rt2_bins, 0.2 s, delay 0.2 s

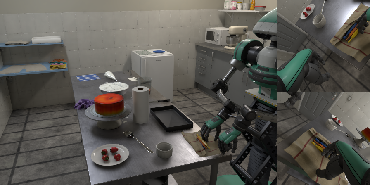R 450 77 859, 12 1 -99, 99 3 12, 45, tips 15 13 124, 21 72 125, 3 74 125, -13 72 121, -28 74 109. L 489 281 917, -19 8 -98, -92 33 21, 17, tips 15 -25 124, 15 -69 125, 6 -44 74, -10 -40 66, -21 -39 60. Base. Camera 1200 1124 1594, -28 -90 -34, -95 30 -1

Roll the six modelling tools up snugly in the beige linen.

0 128 128 128 128 128 128 163 128 130 128 128 128 128 129 127 128 128 128 128 128 128 128 128 128 128 128 128 128 211 128 128 128 128 128 128 128 128 128 128 128 128 128 128 128 128 128 128
